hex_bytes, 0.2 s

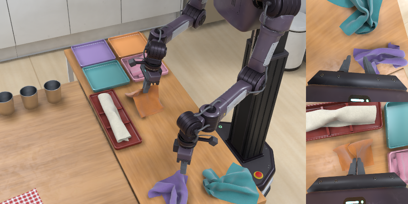R 0 1259 1481, -19 98 2, -32 -8 94, 2. L 145 1269 1077, 0 100 0, -24 0 -97, 38. Base. Camera 1339, 2 67 74, 100 -3 0

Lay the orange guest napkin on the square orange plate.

81B8E36C37468AD806FAB800800800800800800A70800800800
